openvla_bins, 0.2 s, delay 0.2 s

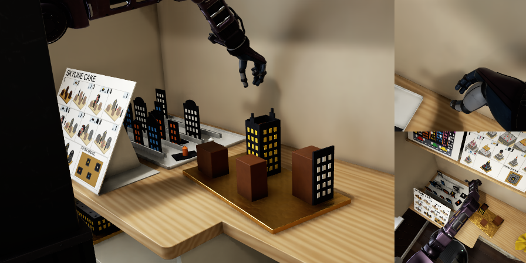R 158 -144 1323, 4 92 38, 87 -21 44, 22, tips 13 22 105, 20 57 106, 5 57 105, -9 33 55, -18 33 50. Base. Camera 486, -8 -95 -31

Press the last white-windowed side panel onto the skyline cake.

128 128 129 128 128 128 69 128 128 128 128 128 128 128 128 128 128 128 128 128 128 128 143 131 130
